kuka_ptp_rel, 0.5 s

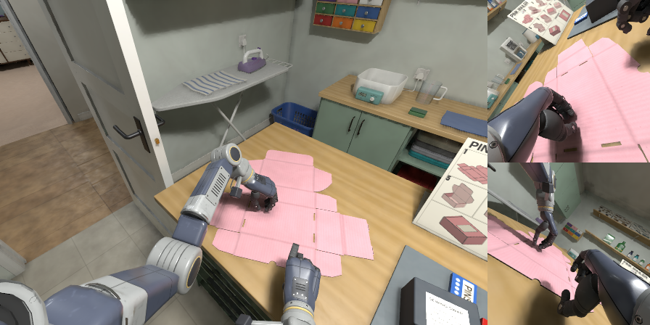R joints -11 -19 -32 107 -80 -43 75, 419 -34 897, 64 0 -77, 77 0 64, 24, tips 16 20 106, 17 74 107, 6 44 74, -10 40 66, -21 39 59. L joints 0 49 -5 48 39 -85 -71, 605 77 877, 0 0 -100, -26 97 0, 12, tips 15 -34 125, 21 -60 125, 4 -61 126, -12 -61 122, -28 -63 109. Torso joints 619. Base. Head 14 40. Camera 115 21 1489, 74 18 -65, 24 -97 0

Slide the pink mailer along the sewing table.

L: PTP_REL {A1 -0.02, A2 -0.20, A3 0.02, A4 -0.90, A5 0.04, A6 0.87, A7 -0.67}
L: GRIP(12.3)
